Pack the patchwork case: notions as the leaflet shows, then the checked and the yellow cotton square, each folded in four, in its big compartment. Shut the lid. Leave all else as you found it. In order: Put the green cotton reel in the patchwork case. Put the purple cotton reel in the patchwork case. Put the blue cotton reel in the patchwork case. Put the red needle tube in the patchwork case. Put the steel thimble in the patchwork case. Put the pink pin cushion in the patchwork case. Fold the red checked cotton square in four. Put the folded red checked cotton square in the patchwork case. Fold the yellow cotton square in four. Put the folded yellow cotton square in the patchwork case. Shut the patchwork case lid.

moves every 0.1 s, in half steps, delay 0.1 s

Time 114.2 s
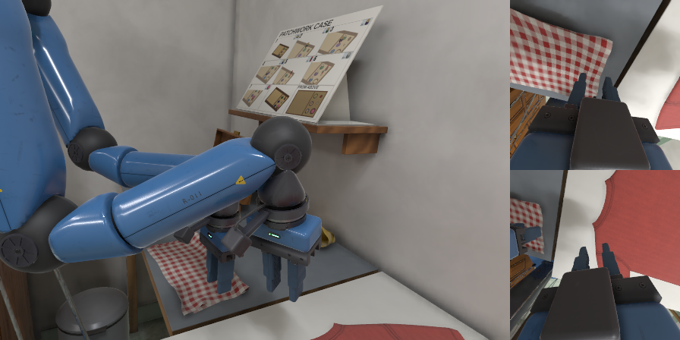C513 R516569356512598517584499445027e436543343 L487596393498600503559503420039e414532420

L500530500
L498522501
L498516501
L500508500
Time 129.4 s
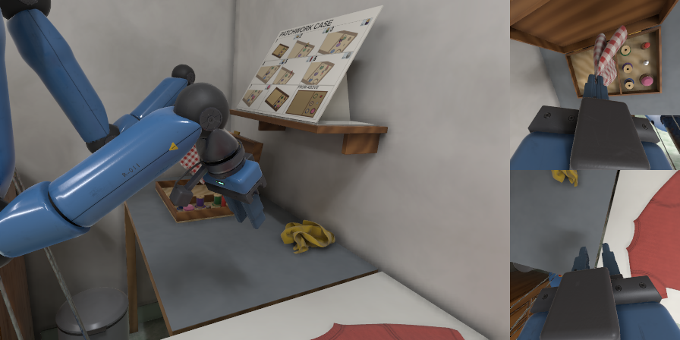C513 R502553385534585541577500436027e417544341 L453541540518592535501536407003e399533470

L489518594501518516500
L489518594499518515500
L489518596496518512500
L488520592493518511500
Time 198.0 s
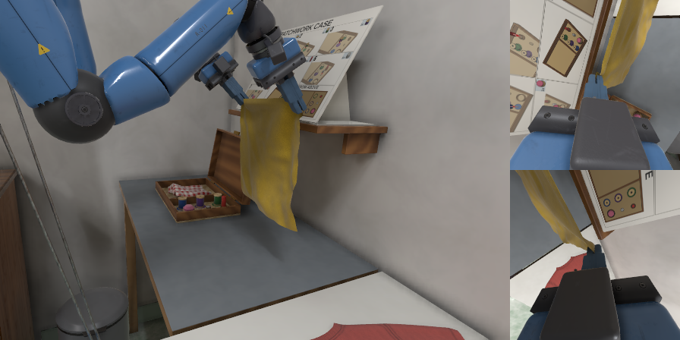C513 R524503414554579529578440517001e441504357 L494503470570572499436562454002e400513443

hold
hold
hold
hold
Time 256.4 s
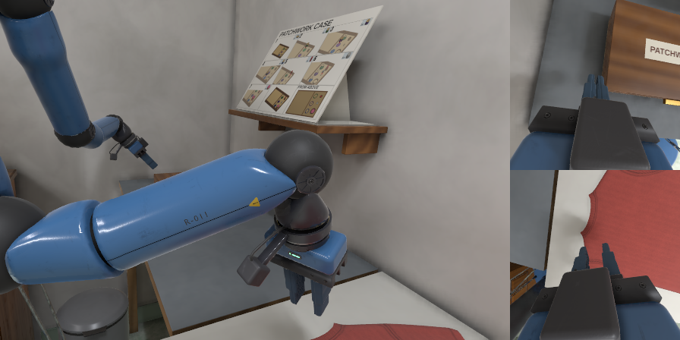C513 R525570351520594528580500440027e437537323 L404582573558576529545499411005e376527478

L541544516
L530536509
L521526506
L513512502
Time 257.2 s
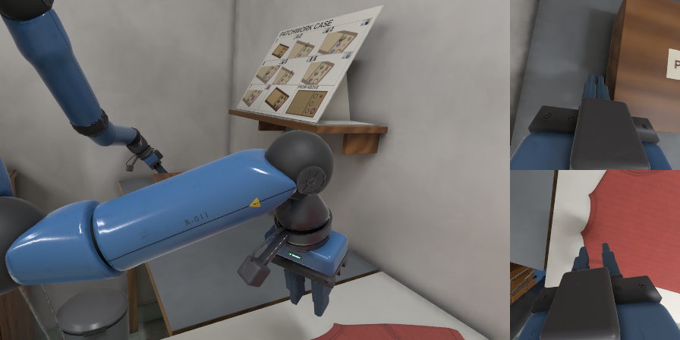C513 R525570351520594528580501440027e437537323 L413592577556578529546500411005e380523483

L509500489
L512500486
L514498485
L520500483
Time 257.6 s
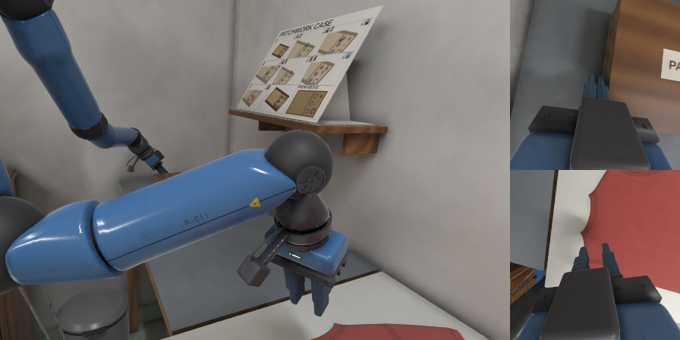C513 R525570351520594528580500440027e437537323 L415591574556578529546500411004e381526480

L526502477
L530500475
L532500475
L534500474
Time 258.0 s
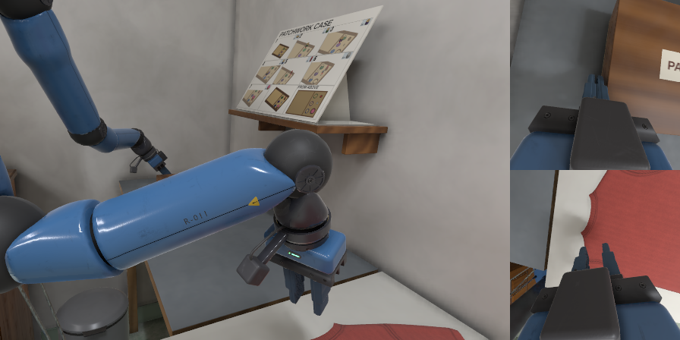C513 R525569351520594528580500440027e437537323 L420592570556578529546500411004e383530475

L532500475
L523500480
L517500486
L510500491
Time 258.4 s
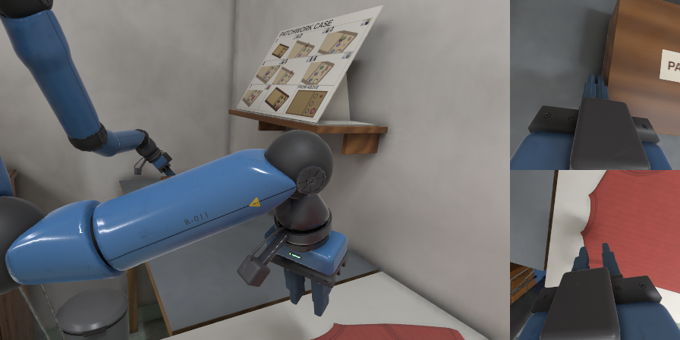C513 R525570351520594528580500440027e437537323 L425592566556578529546500411004e384532470

hold
L503500497
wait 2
L491490505
L478480509
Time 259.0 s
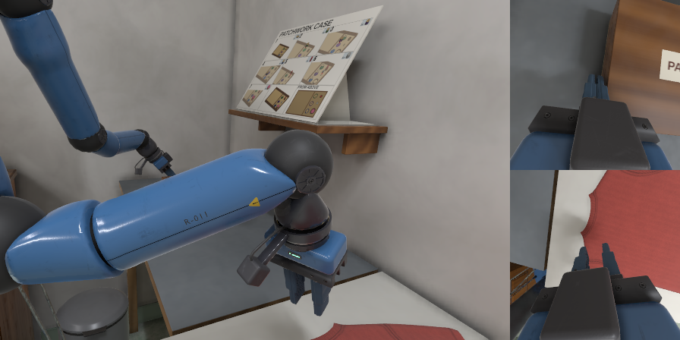C513 R525570351520594528580500440027e437537323 L425591566556578529546500411005e384532471

L469468508
L462460500502500499500
L455446492501500497500
L451436485501500496500
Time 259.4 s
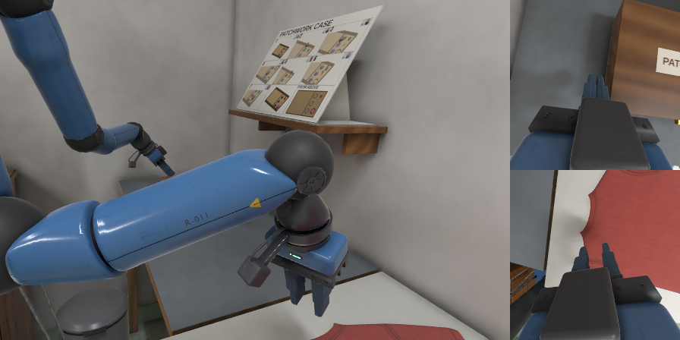C513 R525570351520594528580501440027e437537323 L417582566557577529546500411005e381533469

L450432481503500495500
L451434480
L459442484501500497500
L467454488
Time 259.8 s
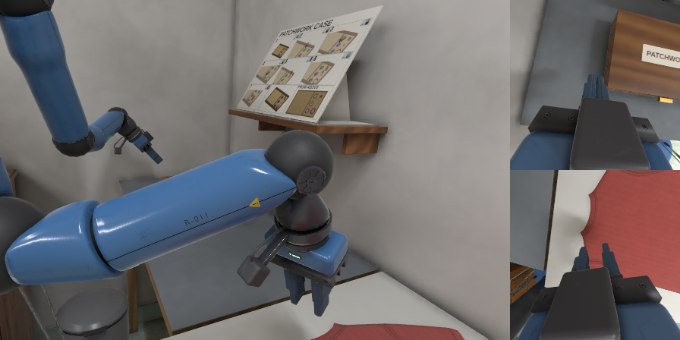C513 R525570350520594528580501440027e437537323 L406567562558575531547500412005e377535465

L479472492499502498500
L489484497
L496492499
hold
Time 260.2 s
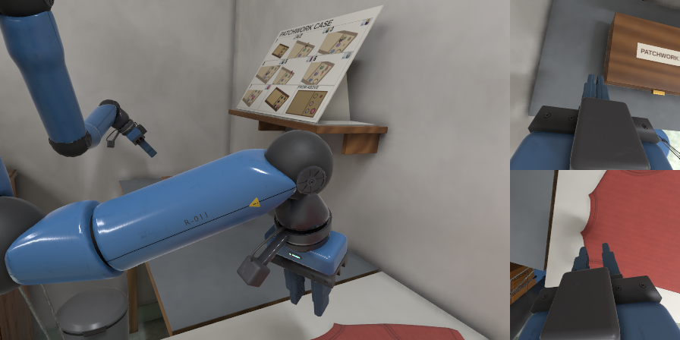C513 R525570351520594528580500440027e437537323 L403563561559575530546500411005e376535465

hold
L500500500502500499540
L500500500502500499540
L500500500500500500540
L500498500500500500539
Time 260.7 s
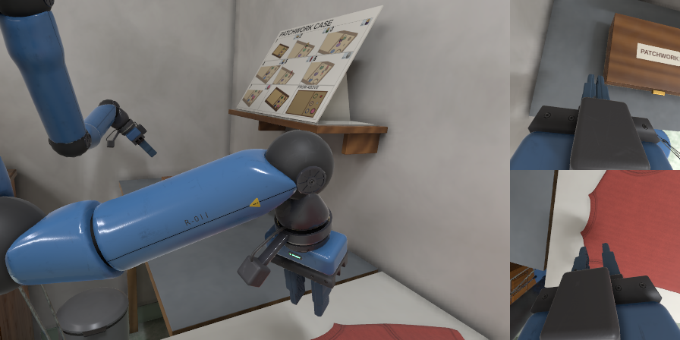C513 R525570351520594528580501440027e437537323 L403563561559574531546500411019e376535465

hold
hold
hold
hold
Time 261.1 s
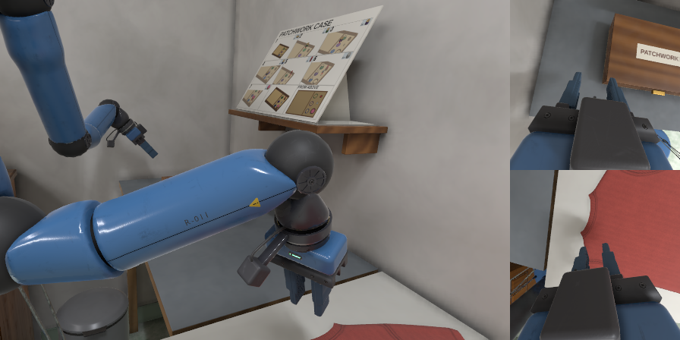C513 R525570351520594528580501440027e437537323 L403563561559574531546500411051e376535465

hold
hold
hold
hold
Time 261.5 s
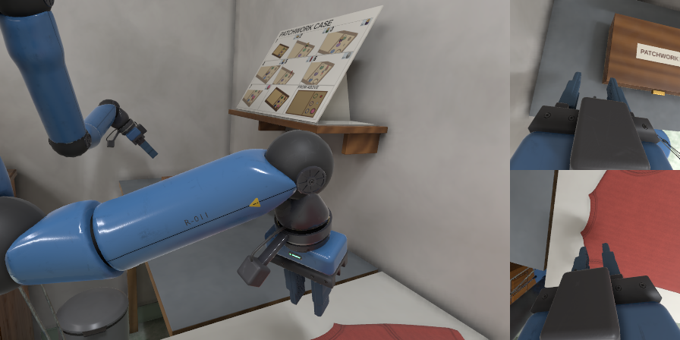C513 R525570351520594528580500440027e437537323 L403563561559574531546500411051e376535465

hold
hold
hold
hold
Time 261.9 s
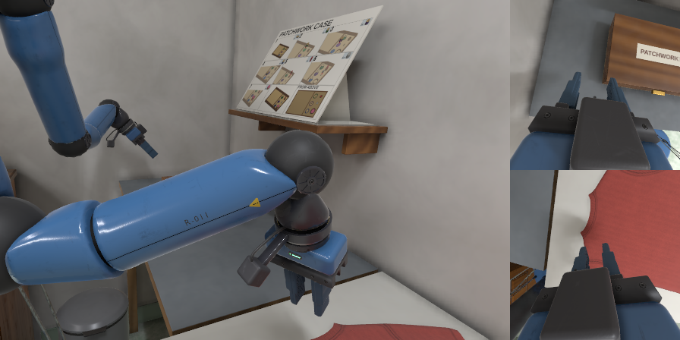C513 R525570351520594528580501440027e437537323 L403563561559574531546500411051e376535465

done
